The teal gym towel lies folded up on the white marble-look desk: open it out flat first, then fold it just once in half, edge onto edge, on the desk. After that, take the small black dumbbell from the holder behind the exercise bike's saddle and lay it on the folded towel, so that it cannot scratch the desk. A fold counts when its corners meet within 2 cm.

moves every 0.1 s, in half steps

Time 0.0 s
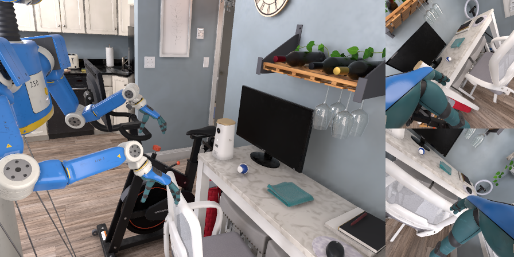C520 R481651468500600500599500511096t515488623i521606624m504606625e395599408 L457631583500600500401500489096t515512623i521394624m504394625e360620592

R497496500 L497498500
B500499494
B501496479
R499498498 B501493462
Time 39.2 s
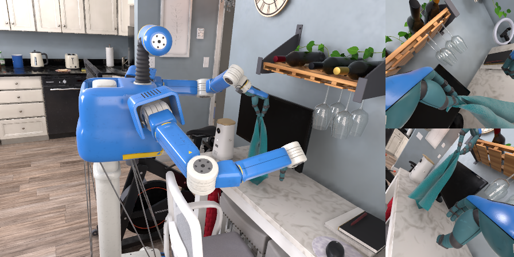C520 R601636506510595530530469590049t515515624i521579625m504578625e514610445 L584589560523597502403524490000t515463625i521450626m505449626e520581629

R502476493506500498500 L482434509501496494500e501464492
R502478493504500499500 L485452507500496497500e499474496
R502484496 L492472503500498497500
L497490502
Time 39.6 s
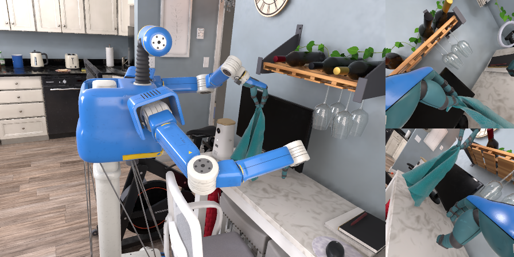C520 R602633505511594532530466589049t515515624i521579625m504578625e515610445 L582581561526597503404526488000t515463625i521450626m505449626e520576629

hold
hold
hold
hold
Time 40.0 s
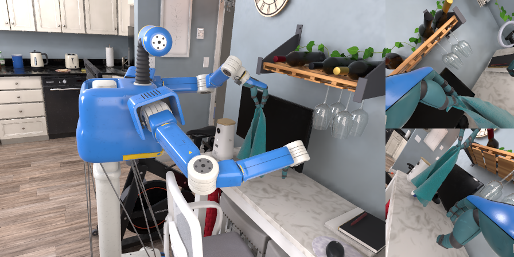C520 R602633505511594532530466589049t515515624i521579625m504578625e515610446 L582581561526597503404526488000t515463625i521450626m505449626e520576629

hold
hold
hold
hold
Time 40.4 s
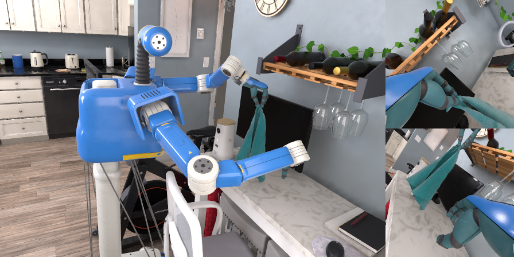C520 R602633505511594532530466589049t515515624i521579625m504578625e515610446 L582581561526597503404526489000t515463625i521450626m505449626e520576629

hold
R496496501502500499500
hold
hold
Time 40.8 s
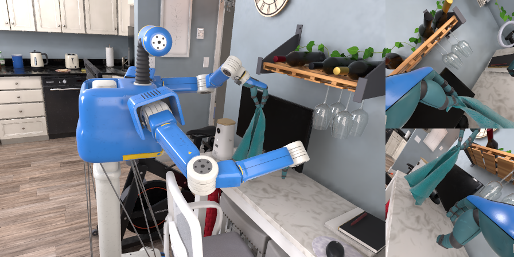C520 R602633505511594533530465589049t515515624i521579625m504578625e515610445 L582581561526597503404526489000t515463625i521450625m505449626e520576629

hold
hold
hold
hold
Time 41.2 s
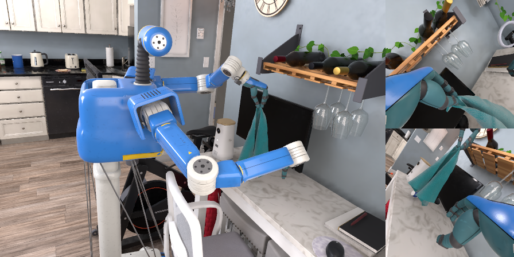C520 R602633505511594533530465589049t515515624i521579625m504578625e515610445 L582581561526597503404526489000t515463625i521450625m505449626e520576629

hold
hold
hold
hold
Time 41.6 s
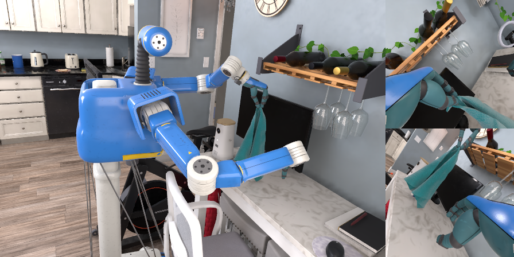C520 R602633505511594533530465589049t515515624i521579625m504578625e515610445 L582581561526597503404526489000t515463625i521450625m505449626e520576629

hold
hold
hold
hold
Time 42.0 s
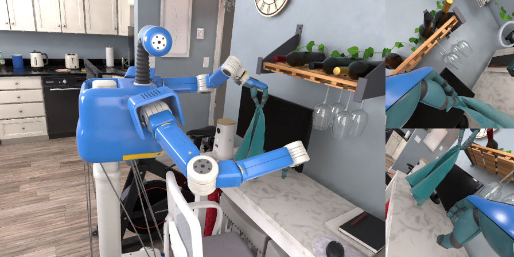C520 R602633505511594533530465589049t515515624i521579625m504578625e515610445 L582581561526597503404526489000t515463625i521450625m505449626e520576629

hold
hold
hold
hold
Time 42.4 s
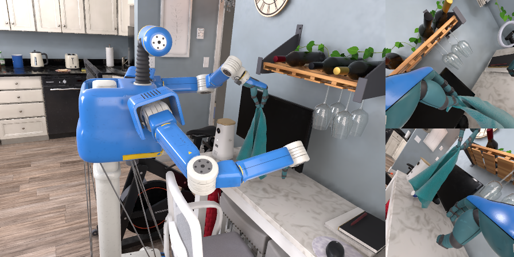C520 R602633505511594533530465589049t515515624i521579625m504578625e515610445 L582581561526597503404526489000t515463625i521450625m505449626e520576629

hold
hold
hold
hold
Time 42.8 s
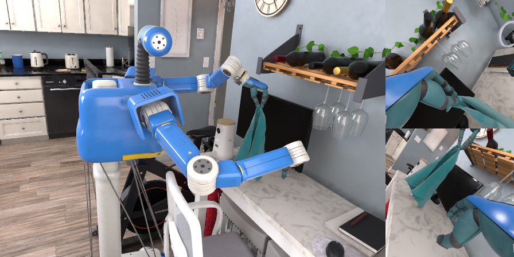C520 R602633505511594533530465589049t515515624i521579625m504578625e515610445 L582581561526597503404526489000t515463625i521450625m505449626e520576629

hold
hold
hold
hold
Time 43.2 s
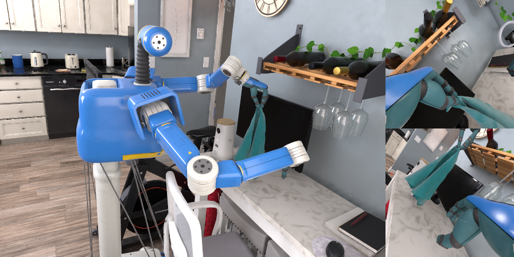C520 R602633505511594533530465589049t515515624i521579625m504578625e515610445 L582581561526597503404526489000t515463625i521450625m505449626e520576629

hold
hold
hold
hold
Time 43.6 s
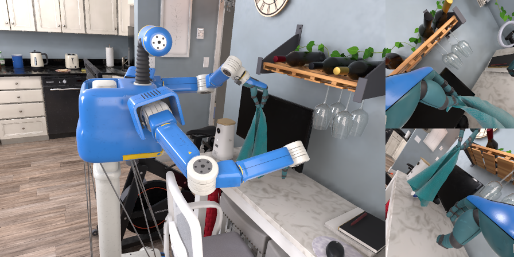C520 R602633505511594533530465589049t515515624i521579625m504578625e515610445 L582581561526597503404526489000t515463625i521450626m505449626e520576629

hold
hold
hold
hold
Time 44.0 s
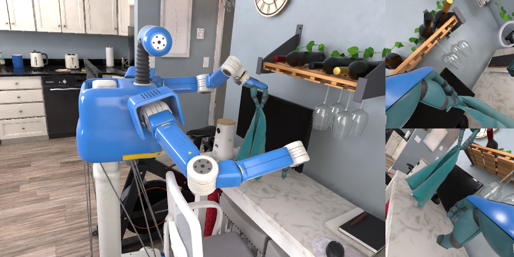C520 R602633505511594533530465589049t515515624i521579625m504578625e515610445 L582581561526597503404526489000t515463625i521450626m505449626e520576629

hold
hold
hold
hold
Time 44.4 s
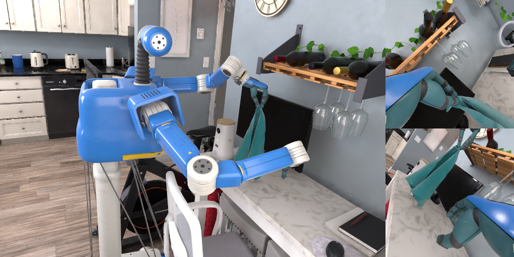C520 R602633505511594533530465589049t515515624i521579625m504578625e515610445 L582581561526597503404526489000t515463625i521450626m505449626e520576629

hold
hold
hold
hold
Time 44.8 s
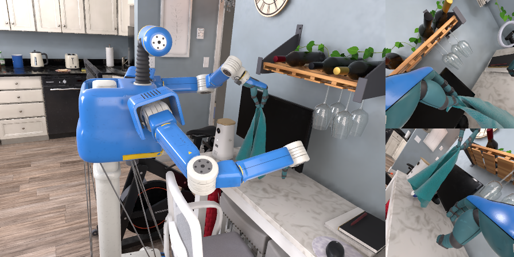C520 R602633505511594533530465589049t515515624i521579625m504578625e515610445 L582581561526597503404526489000t515463625i521450626m505449626e520576629

hold
hold
hold
hold
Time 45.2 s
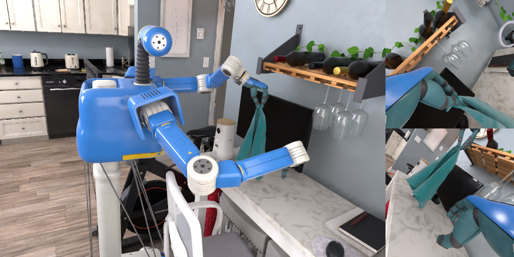C520 R602633505511594533530465589049t515515624i521579625m504578625e515610445 L582581561526597503404526489000t515463625i521450626m505449626e520576629

hold
hold
hold
hold
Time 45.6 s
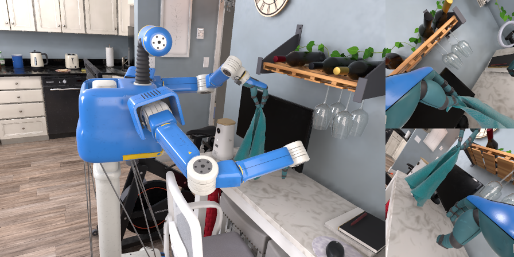C520 R602633505511594533530465589049t515515624i521579625m504578625e515610445 L582581561526597503404526489000t515463625i521450626m505449626e520576629

hold
hold
hold
hold
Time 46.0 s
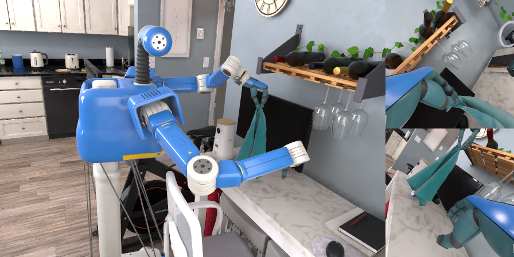C520 R602633505511594533530465589049t515515624i521579625m504578625e515610445 L582581561526597503404526489000t515463625i521450626m505449626e520576629

hold
hold
hold
hold
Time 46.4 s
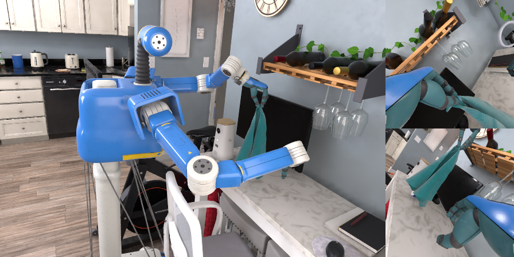C520 R602633505511594533530465589049t515515624i521579625m504578625e515610445 L582581561526597503404526489000t515463625i521450626m505449626e520576629

hold
hold
hold
hold
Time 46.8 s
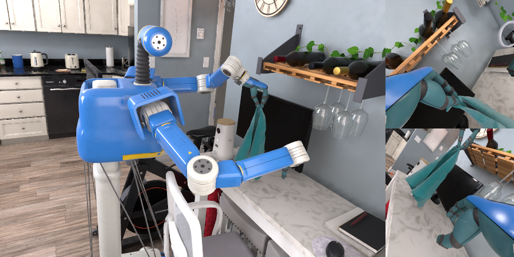C520 R602633505511594533530465589049t515515624i521579625m504578625e515610445 L582581561526597503404526489000t515463625i521450626m505449626e520576629

hold
hold
hold
hold
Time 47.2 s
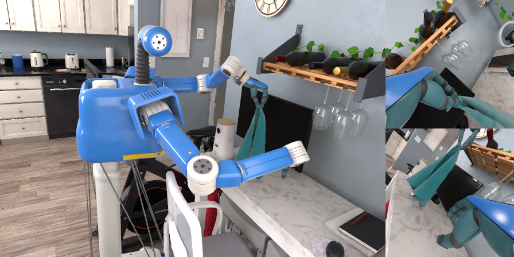C520 R602633505511594533530465589049t515515624i521579625m504578625e515610445 L582581561526597503404526489000t515463625i521450626m505449626e520576629

hold
hold
hold
hold
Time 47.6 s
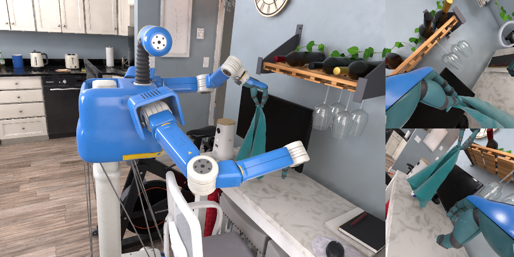C520 R602633505511594533530465589049t515515624i521579625m504578625e515610445 L582581561526597503404526489000t515463625i521450626m505449626e520576629

hold
hold
hold
hold
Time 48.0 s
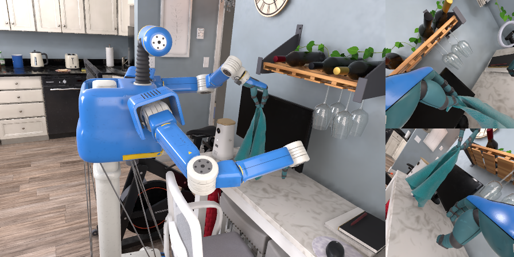C520 R602633505511594533530465589049t515515624i521579625m504578625e515610445 L582581561526597503404526489000t515463625i521450626m505449626e520576629

hold
hold
hold
hold
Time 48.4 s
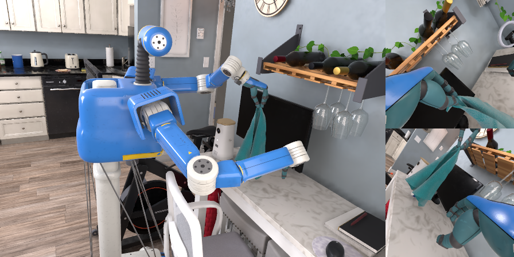C520 R602633505511594533530465589049t515515624i521579625m504578625e515610445 L582581561526597503404526489000t515463625i521450626m505449626e520576629

hold
hold
hold
hold
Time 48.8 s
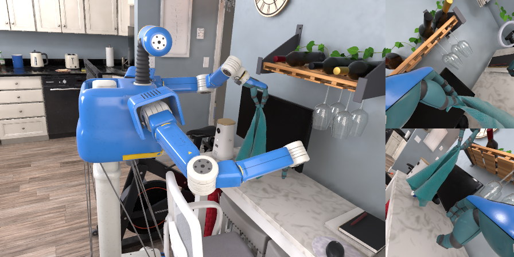C520 R602633505511594533530465589049t515515624i521579625m504578625e515610445 L582581561526597503404526489000t515463625i521450626m505449626e520576629

R496496508499500508500t500502500i500499500m500499500 L497496502500504500500
R496494518498500517500t500508499i500495500m500497499 L495496504500512500500
R495494529499502526500t500503500i500498500m500499500 L495498504500518500500
R494494535499502531500t500508499i500494499m500496499 L496498505497524500500
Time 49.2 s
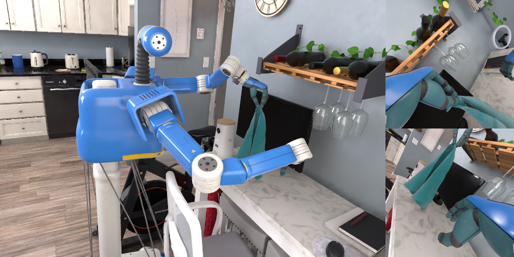C520 R601633509498595532535470589041t515520624i521576625m504577625e518609448 L582582561526597501403526498000t515463625i521450626m505449626e520577631

R494494538498502537500t500497500i500501500m500500501 L498496504497526500500
R494492538498502537500 L498496504500526500500
R493494540498500537500e544488537 L497496502500526500500
R492496539500500536500 L496496501500528500500
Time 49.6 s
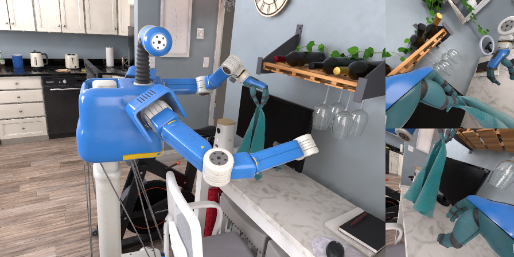C520 R599632517473591531541482589044t515518624i521576625m504576626e527607454 L582581561525597496405526516000t516463625i521450626m505449626e519580636

R492496536500502536500m500500499 L497498502500526500500
R494496538498502537500 L497498502499526498500
R494494538498502537500 L497496502497526500500m500511494
R492496539500502536500 L497496502498528501500
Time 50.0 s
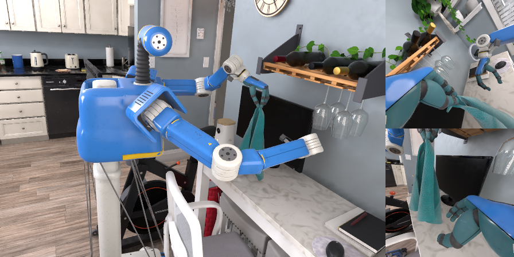C520 R598631524450581531546494589044t515517624i521577625m504576625e534606462 L582581561524597491410526534000t516463625i521450626m503451625e517583639

R492498539500502536500 L497496502500526500500
R491498537498500537500 L497498502500526500500
R491496537498500537500 L498498504500526500500
R491496537498502534500 L498496504499526498500
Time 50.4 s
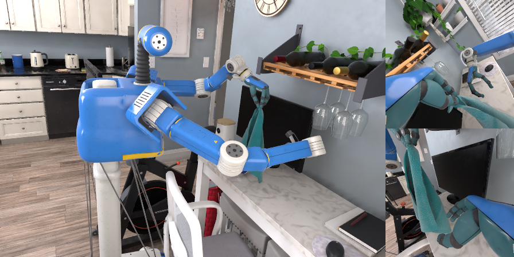C520 R596631532430564531546507588044t515517624i521577625m504576625e541607472 L582582561522597486418526551000t517463625i521450626m503452625e517585642

R493498530498502527500 L497496502499522498500
R493498520499500521500 L495498504500516500500
R494496512 L496496501
hold
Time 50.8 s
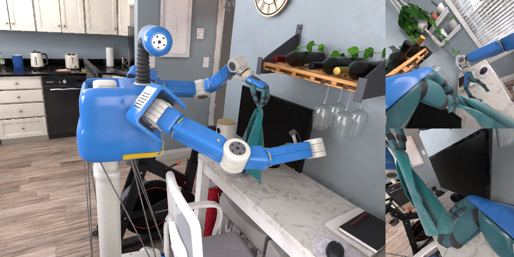C520 R595631536423555531545514588044t515517624i521577625m504576625e543607478 L583582561521597484423526558000t517463625i521450626m503453625e516586642

hold
hold
hold
hold
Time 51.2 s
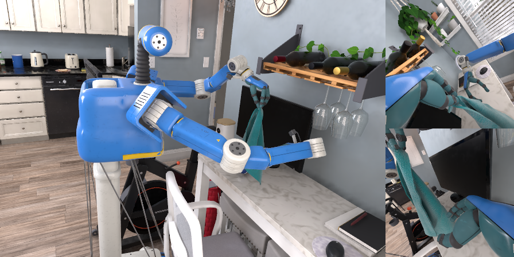C520 R595631536423556531545514588044t515517624i521577625m504576625e543607477 L582582561521597484423526558000t517463625i521449626m503453625e516586642

L495496504
hold
hold
hold
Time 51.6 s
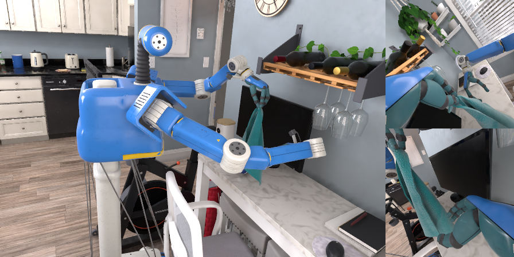C520 R595631536423556531545514588044t515517624i521577625m504576625e543607477 L582581561521597484423526558000t517463625i521449626m503453625e516586642

hold
hold
hold
hold
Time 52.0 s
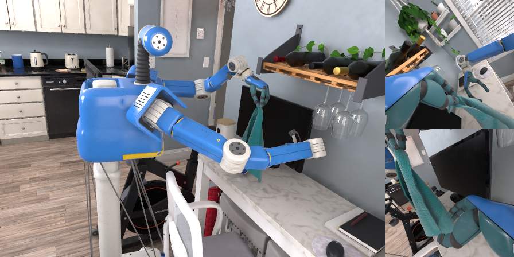C520 R595631536423556531545514588044t515517624i521577625m504576625e543607477 L582581561521597484423526558000t517463625i521449626m503453625e516586642

hold
hold
hold
hold
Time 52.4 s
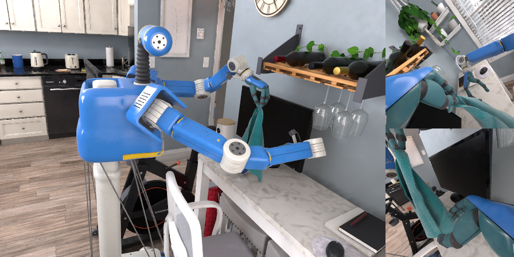C520 R595631536423556531545514588044t515517624i521577625m504576625e543607477 L582581561521597484423526558000t517463625i521449626m503453625e516586642

hold
hold
hold
hold
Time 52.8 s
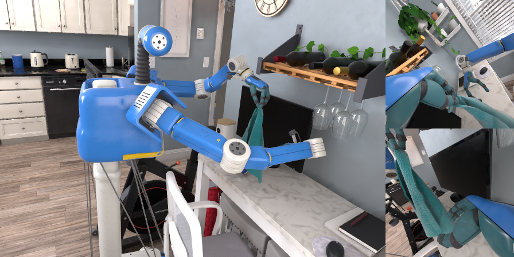C520 R595631536423556531545514588044t515517624i521577625m504576625e543607477 L582581561521597484423526558000t517463625i521449626m503453625e516586642

hold
hold
hold
hold
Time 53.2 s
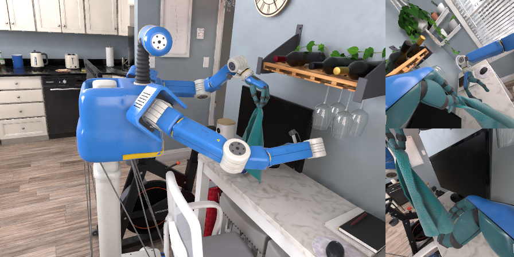C520 R595631536423556531545514588044t515517624i521577625m504576625e543607477 L582581561521597484423526558000t517463625i521449626m503453625e516586642

hold
hold
hold
hold
